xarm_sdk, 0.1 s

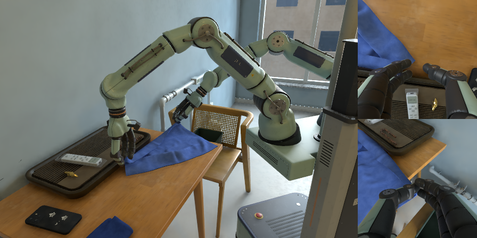R 459 506 813, 6 71 -71, 100 -8 -1, 0, tips 0 -6 176, 15 3 176, -15 10 179. L 105 831 848, 0 0 -100, -85 53 0, 26, tips 0 25 177, 15 -23 178, -15 -24 178. Camera -782 873 1384, 87 -26 -41, -30 -95 -4
right.set_servo_cartesian([459.4, 506.4, 812.5, -179.6, -45.1, 84.9])
right.set_gripper_position(0)
right.move_thumb(0.0, -5.6, 176.3)
right.move_index(15.2, 2.5, 175.8)
right.move_middle(-15.2, 10.0, 178.6)
left.set_servo_cartesian([105.4, 830.9, 848.5, -180.0, -0.1, -122.0])
left.set_gripper_position(144)
left.move_thumb(0.0, 24.7, 176.8)
left.move_index(15.2, -23.4, 178.0)
left.move_middle(-15.2, -23.8, 178.3)

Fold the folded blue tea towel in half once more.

right.move_thumb(0.0, 8.4, 169.4)
right.move_index(15.2, -3.1, 172.7)
right.move_middle(-15.2, -3.7, 172.6)
left.move_thumb(0.0, 24.7, 176.9)
left.move_index(15.2, -23.3, 178.0)
left.move_middle(-15.2, -24.5, 178.1)
